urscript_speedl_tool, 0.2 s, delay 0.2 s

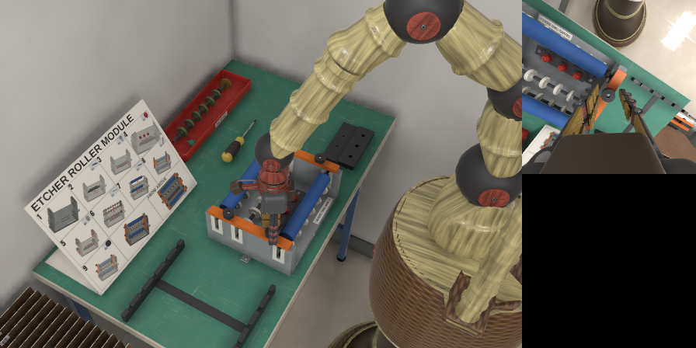R 31 1092 753, 0 100 0, 8 0 -100, 42. Base. Camera 1232, 0 76 65, 100 0 0

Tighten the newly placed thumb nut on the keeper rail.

speedl(in_tool([0.002, 0.003, 0.000, 0.00, 0.00, -0.91]), a=5)
rq_move(174)
set_base([0.000, 0.000, 0.00])
